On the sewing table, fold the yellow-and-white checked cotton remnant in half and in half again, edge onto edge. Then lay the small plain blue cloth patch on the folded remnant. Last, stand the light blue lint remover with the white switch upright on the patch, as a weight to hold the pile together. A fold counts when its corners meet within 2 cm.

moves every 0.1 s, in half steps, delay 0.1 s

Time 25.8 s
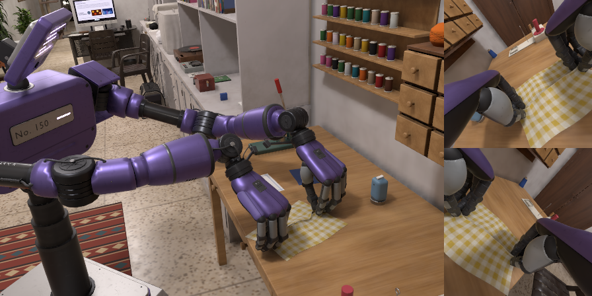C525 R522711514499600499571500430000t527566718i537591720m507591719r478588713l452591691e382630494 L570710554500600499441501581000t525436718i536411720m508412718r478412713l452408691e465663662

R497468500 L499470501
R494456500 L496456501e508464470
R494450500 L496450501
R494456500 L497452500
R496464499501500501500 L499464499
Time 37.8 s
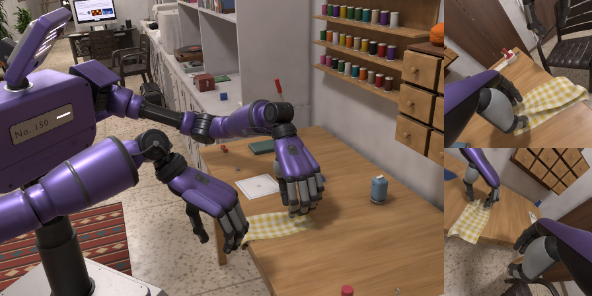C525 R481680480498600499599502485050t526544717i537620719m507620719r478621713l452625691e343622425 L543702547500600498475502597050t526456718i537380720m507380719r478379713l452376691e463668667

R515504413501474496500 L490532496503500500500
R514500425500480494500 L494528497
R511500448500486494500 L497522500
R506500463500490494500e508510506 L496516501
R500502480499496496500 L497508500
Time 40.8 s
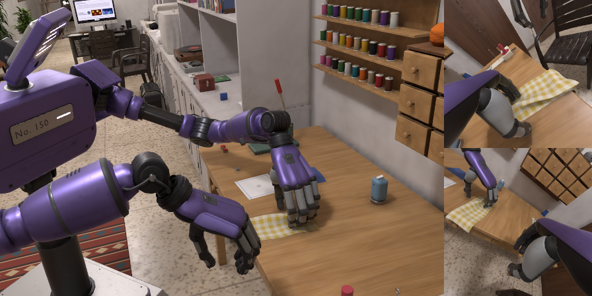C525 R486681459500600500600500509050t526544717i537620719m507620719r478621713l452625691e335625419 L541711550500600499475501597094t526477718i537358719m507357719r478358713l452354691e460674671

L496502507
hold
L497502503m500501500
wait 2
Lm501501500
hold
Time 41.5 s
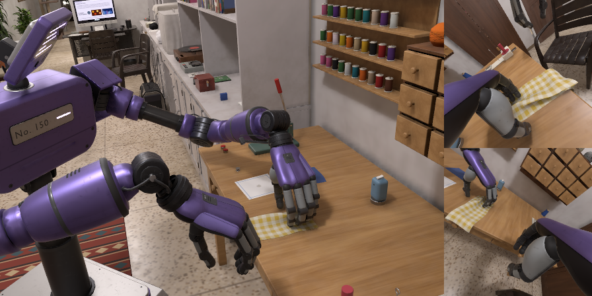C525 R486681459500600500600500509050t526544717i537620719m507620719r478621713l452625691e335625419 L540711552500600499475501597093t526478718i537359719m507358720r478358713l452354691e460674673

L497496503
L500488508t500501499
L503484517i501500500m500500499
L505486526t499500500i500499500m500499500
L504492533t500500501
L499494537
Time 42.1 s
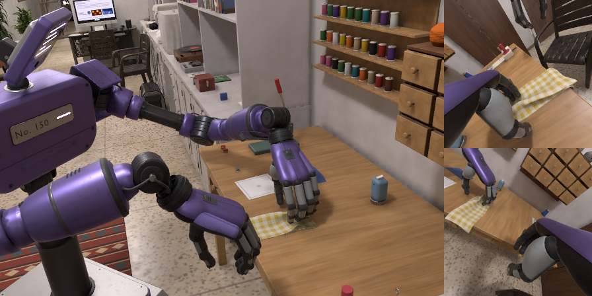C525 R486681459500600500600500509050t526544717i537620719m507620719r478621713l452625691e335625419 L541708555501600499475501597093t526478717i537359719m507359719r478358713l452354691e461673675

L494492537
L491490537
L490494535
L488498534
L490498530
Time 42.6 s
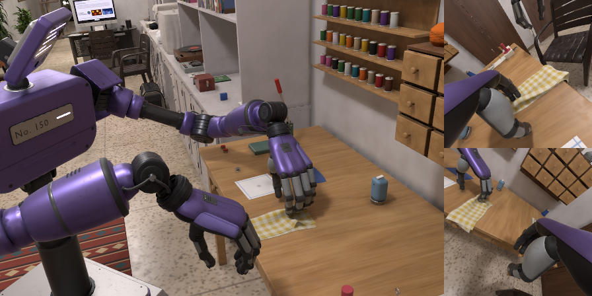C525 R486681459500600500600500509050t526544717i537620719m507620719r478621713l452625691e336625419 L540706565501600499475502597094t526478718i537358719m507358720r478358713l452354691e459674684

L491494525
L491480520
L491468517e514476486
L493472507
hold
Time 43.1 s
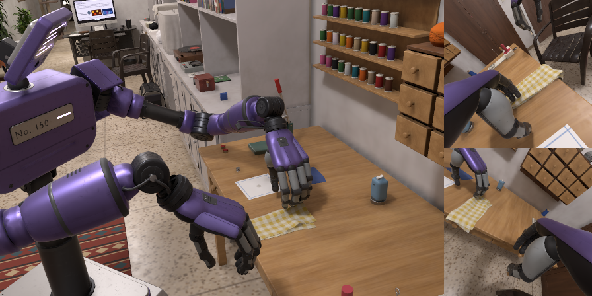C525 R486681459500600500600500509050t526544717i537620719m507620719r478621713l452625691e335625419 L538703571501600499475501597094t526478718i537358719m507358720r478358713l452354691e459673690

hold
hold
L504488490t500496500i500504500m500505500r500505500l500504500
L512474478497500500500t500488500i500512500m500512500r500512500l500512500
L523464464496500499500i500512500m500512500r500512500l500512500
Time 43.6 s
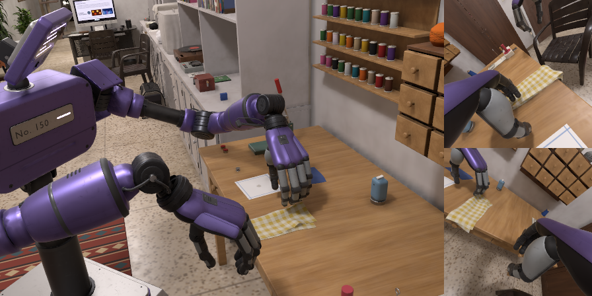C525 R486681459500600500600500509050t526544717i537620719m507620719r478621713l452625691e335625419 L539701571500600499475501597092t526478718i537359719m507359720r478359713l452355691e460672689

L529466455496500499500t500489500i500512500m500512500r500513500l500512500
L533472451496498496500t500490500i500512500m500513500r500512500l500512500
L536480448494498494500t500490500i500511500m500506500r500506500l500510500
L538490447494498494500t500496500i500505500m500506500r500505499l500505500
L540498447494498494500t500495500i500502500l500502500
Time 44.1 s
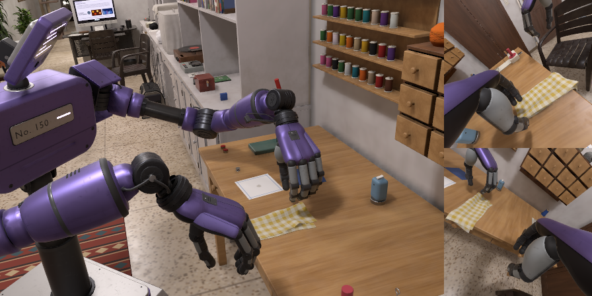C525 R486681459500600500600500509050t526544717i537620719m507620719r478621713l452625691e335625419 L547693559499600496475503597054t526460718i537380720m507379720r478379713l452376691e464664674

L540504447493498493500t500498499i500502500m500502500r500502500
L540508447t500492498i500504499m500502499
L538518450494498491500t500498500i500501500m499500500
L533530454i500499500
L523540466
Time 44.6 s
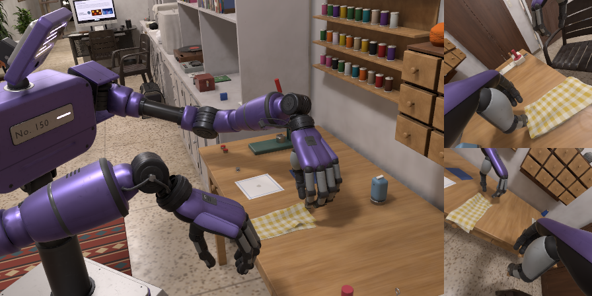C525 R486681459501600500600499509050t526544717i537620719m507620719r478621713l452625691e335625419 L559695544498600493476506597043t527452717i536384719m507382719r478381713l452377691e466656656

L513542479
L506534489
L501526496496498493500
L499514499
hold
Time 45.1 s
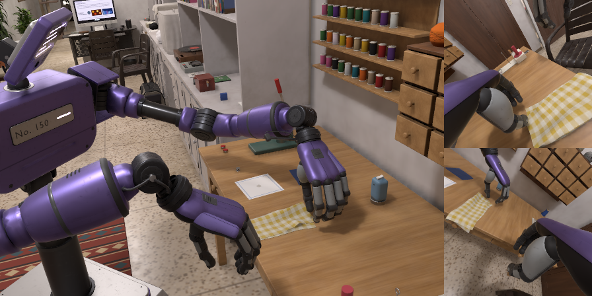C525 R486681459500600500600500509050t526544717i537620719m507620719r478621713l452625691e335625419 L563704538501600492475508597046t526454718i537382719m507382720r478381713l452377691e465657650

hold
hold
L503510503
L507520504
L503524503
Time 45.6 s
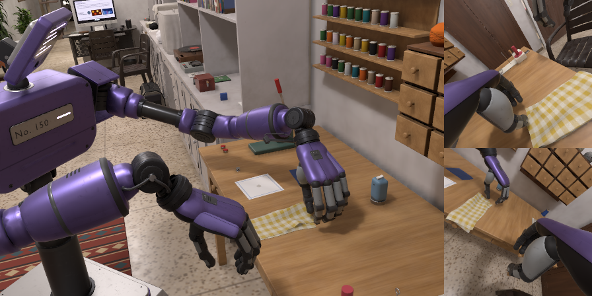C525 R486681459500600500600500509050t526544717i537620719m507620719r478621713l452625691e335625419 L564705538502600491475509596046t526454718i537382719m507382720r478381713l452377691e464658651

L499520501
L494512500
L496508501
hold
L497504500
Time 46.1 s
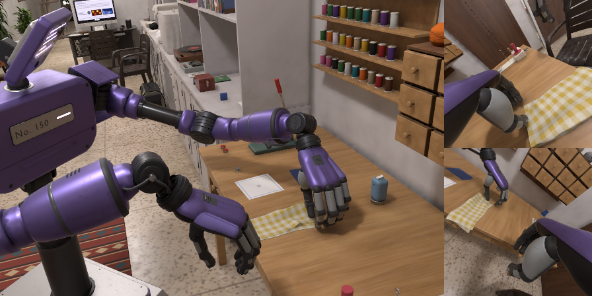C525 R486681459500600500600500509050t526544717i537620719m507620719r478621713l452625691e335625419 L565710539502600491475509596046t526454718i537382719m507382720r478381713l452377691e464660650

L496504496
L497504491
L496504487t500501499
L495504483
L493504482
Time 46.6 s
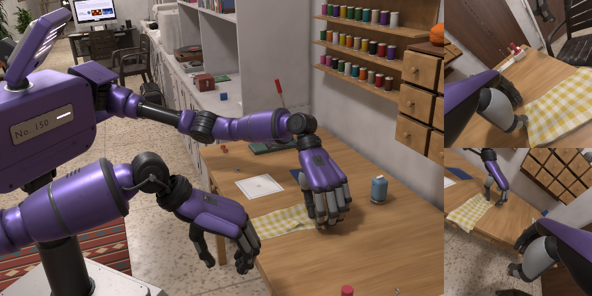C525 R486681459500600500600500509050t526544717i537620719m507620719r478621713l452625691e335625419 L565710537502600491475509596046t526455718i537382719m507382720r478381713l452377691e464658648

L495502480t500499500
L493502482
L492502483
L493502484
L493500487t501499501
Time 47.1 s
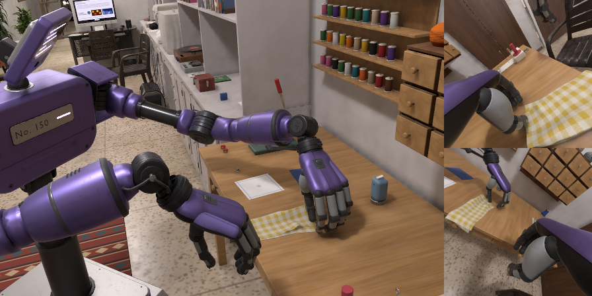C525 R486681459500600500600500509050t526544717i537620719m507620719r478621713l452625691e335625419 L564710532502600492475508596047t526455717i537382719m507382720r478381713l452377691e464657644

hold
hold
hold
hold
L496488501
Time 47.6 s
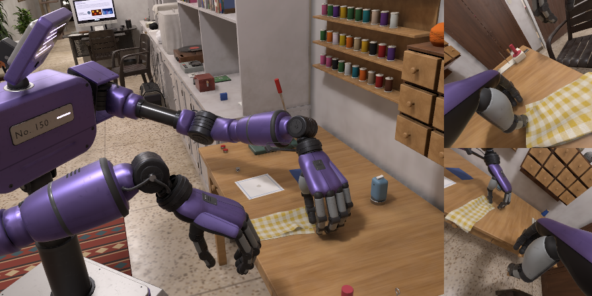C525 R486681459500600500600500509050t526544717i537620719m507620719r478621713l452625691e335625419 L564710530502600491475509596046t526454718i537382719m507382720r478381713l452377691e463657643

L496474504
L497460514497494500500
L495454524497490500500
L494462537496486499500e505504528
L492474547496482499500e504516544
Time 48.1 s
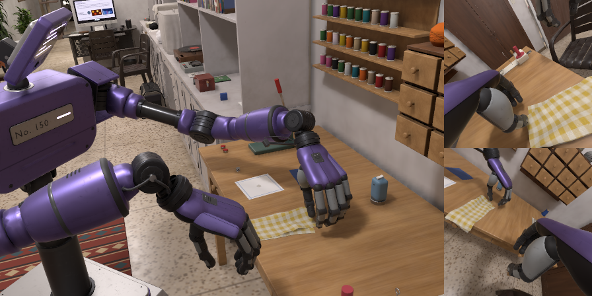C525 R486681459500600500600500509050t526544717i537620719m507620719r478621713l452625691e336625419 L563703533503599490471510595046t526454718i537382719m507382720r478381713l452377691e464658648

L491486554494482500500
L489492552494484503500
L488506545496490504500
L490516532499496504500
L494526514
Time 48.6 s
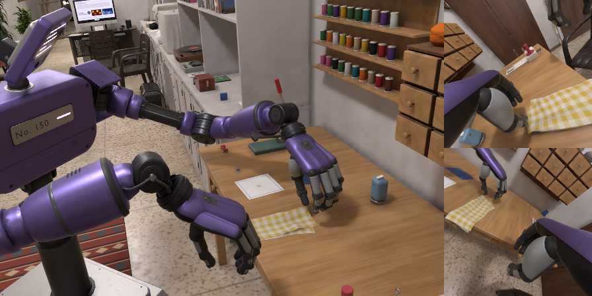C525 R486681459500600500600500509050t526544717i537620719m507620719r478621713l452625691e336625419 L561699545508599486457516589046t526454718i537382719m507382720r478381713l452377691e463669669

L497526500
L497524491
L497520491
L499518493
L496518493
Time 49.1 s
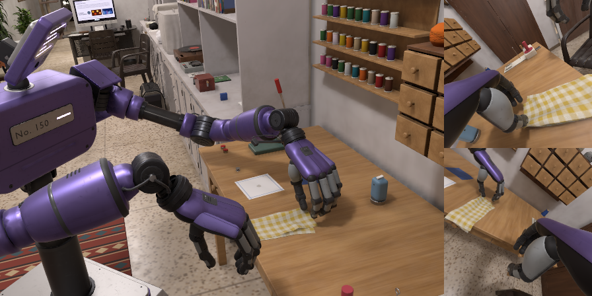C525 R486681459500600500600500509050t526544717i537620719m507620719r478621713l452625691e335625419 L561705546506599487456515589046t526454718i537382719m507382720r478381713l452377691e462671669

L496516493
L496514496
L497508497
L497506497t500501500
hold
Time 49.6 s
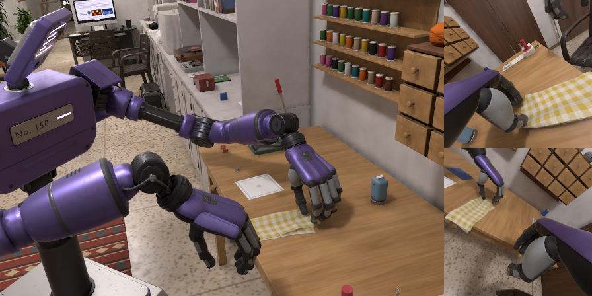C525 R486681459500600500600500509050t526544717i537620719m507620719r478621713l452625691e335625419 L560709544506599487456514589045t526453718i537382719m507382720r478381713l452377691e461672667

Lt500502499
L499504501
Lt500502500
hold
L497502500500498500500t500499501i500503500m500503500r500503500l500503500
L499504501504494499500t500499500i500501500m501502499r500506500l500506500
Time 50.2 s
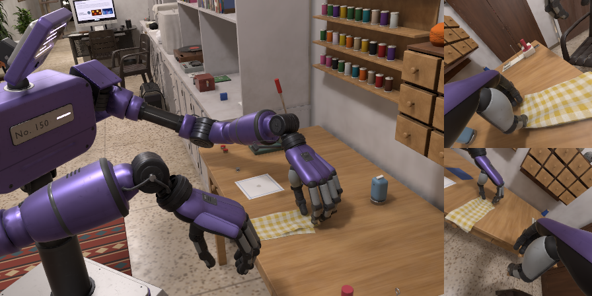C525 R486681459500600500600500509050t526544717i537620719m507620719r478621713l452625691e335625419 L560709544506599487456514589045t526454717i537382719m507382720r478381713l452377691e461672667

L499506501510488496500t501492499i500505499m501504499r500506500l500507500
L499506499513486499500t500499500i500501500m500501500r500503500l500503500
L499506499513486504500t500494499i500504499m500502500r500502500l500502500
L501506499511490506500t500501500i500499500m500499500
L500506500511496506500t500503501r500497500l500496500
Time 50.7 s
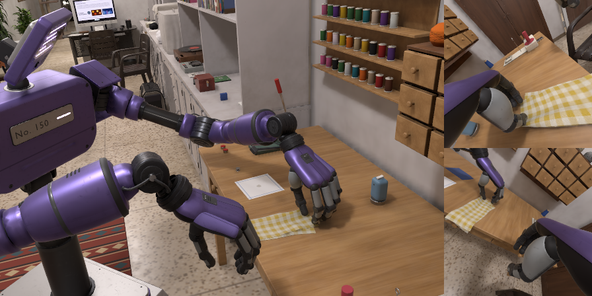C525 R486681459500600500600500509050t526544717i537620719m507620719r478621713l452625691e336625419 L561710545506600496447506585037t526449717i536386719m507385719r478387713l452384691e462670664

L499504499510498504500i500498501r500496500l500496500
L499504499507500502500t500505502
L497504500503500500500t500500501r500504500l500504500
Lt500495499i500501500m500502500l500505500
Lt500496499r500505500l500505500
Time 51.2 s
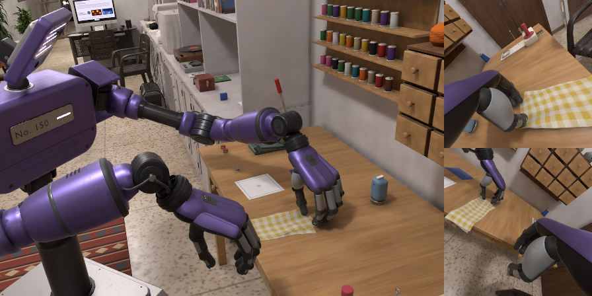C525 R486681459500600500600500509050t526544717i537620719m507620719r478621713l452625691e335625419 L561710545501600504446497584038t526450718i536386719m507384719r478385713l452382691e463664657

Lt500498499
Lt500501500
L497504503t500499500
L496504504503494500500t501491498i500505499m500503499
L496504507504488501500t502482495i500510497m500505498
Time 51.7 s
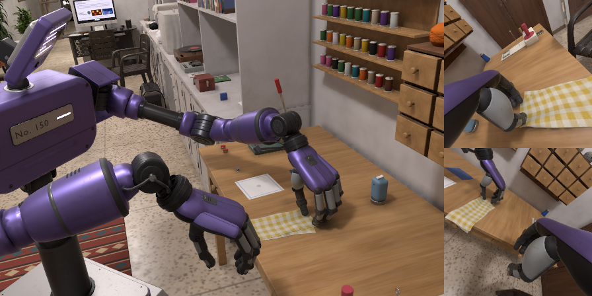C525 R486681459500600500600500509050t526544717i537620719m507620719r478621713l452625691e336625419 L561711545501600503445498584034t526447717i536386719m507386719r478390713l452387691e463665658

L497504508503488500500t502478494i500512497m500507498r500501500l500501500
L497502508501490501500t501484495i500509498
L496500507501490501500i500506499m500504500r500502500l500502500
L497500506501488501500t500495499i500504499m500503500r500503500l500503500
L494500506503490500500i500504499m500503500r500503500l500503500
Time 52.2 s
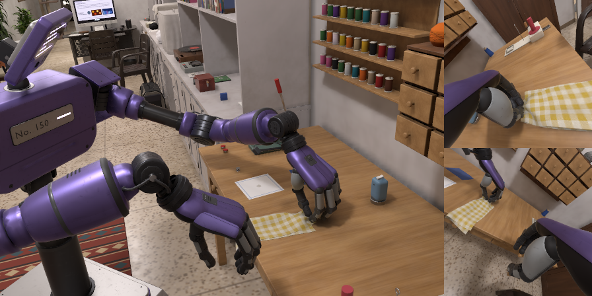C525 R486681459500600500600500509050t526544717i537620719m507620719r478621713l452625691e336625419 L561711547500600505437496577001t528423710i537399716m507394717r478391713l452388691e463666659

L496500507503490500500t500496500m500503500r500503500l500503500
L494500506501490501500i499504500m500503500r500503500l500503500
L496500504503490503500t500496499i499504500m500503500r500503500l500503500
L497500506503490503500t501495499i500505499m500503500r500503500l500503500
L496500507503490503500t501494498i500506498m500503499r500503500l500503500
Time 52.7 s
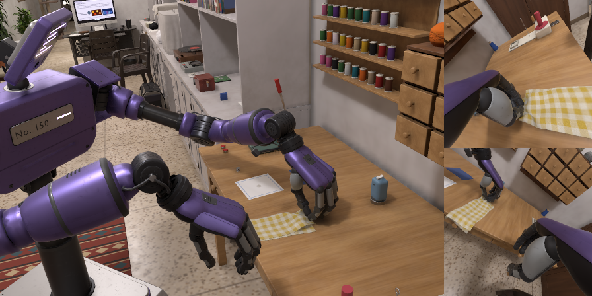C525 R486681459500600500600500509050t526544717i537620719m507620719r478621713l452625691e336625419 L560711548498600506429494570000t528421711i536401717m507399717r478396713l452393691e463667659

L494502506503490500500t501493498i500507498r500503500l500503500
L493500504501490499500m500502500
hold
Lt501493498i499508498m500502500r500501500l500501500
L499502501t501492498i499509498r500502500l500502500
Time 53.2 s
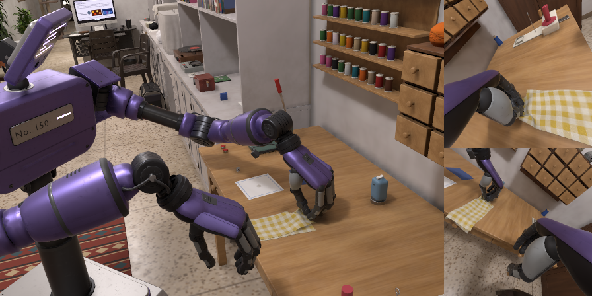C525 R486681459500600500600500509050t526544717i537620719m507620719r478621713l452625691e336625419 L559711549497600507423494564000t527420711i537401717m507402717r478400713l452397691e463667660

Lm500502500
Lt502491497i500510497m500502500r500502500l500502500
Lt502490496m500502500r500502500l500502500
Li500511497m500502500r500502500l500502500
hold
Lt501489496r500501500l500501500
Li499511496m500502499r500501500l500501500
